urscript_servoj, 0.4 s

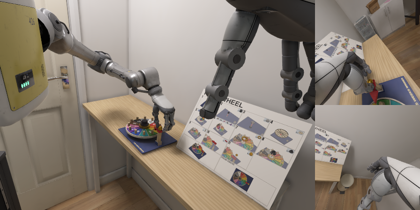R joints 46 83 -12 118 -101 91 -138, 512 -333 439, 0 0 -100, 100 0 0, 104, tips 9 -10 133, 25 112 135, 7 113 135, -11 113 131. L joints 26 62 -48 127 50 -53 13, 518 212 109, 0 1 -100, -63 78 1, 30, tips 14 -26 135, 25 -72 136, 7 -71 135, -11 -43 71. Torso joints 823. Base. Camera 359 -525 519, 17 91 -38, 99 -16 5
servoj([0.7941, 1.4479, -0.2104, 2.0604, -1.7704, 1.5807, -2.4081]) # right
rq_move(0) # right
set_thumb([0.009, -0.010, 0.133]) # right
set_index([0.025, 0.112, 0.135]) # right
set_middle([0.007, 0.113, 0.135]) # right
set_ring([-0.011, 0.113, 0.131]) # right
servoj([0.4523, 1.0740, -0.8429, 2.2171, 0.8757, -0.9284, 0.2343]) # left
rq_move(182) # left
set_thumb([0.014, -0.026, 0.135]) # left
set_index([0.025, -0.072, 0.136]) # left
set_middle([0.007, -0.071, 0.135]) # left
set_ring([-0.011, -0.043, 0.071]) # left
set_torso([0.823])
set_base([0.000, 0.000, 0.0000])

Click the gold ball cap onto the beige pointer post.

servoj([0.7947, 1.4483, -0.2098, 2.0597, -1.7695, 1.5811, -2.4088]) # right
servoj([0.4518, 1.0735, -0.8404, 2.2197, 0.8745, -0.9248, 0.2360]) # left
rq_move(218) # left
set_thumb([0.015, -0.032, 0.134]) # left
set_base([0.000, 0.000, -0.0004])
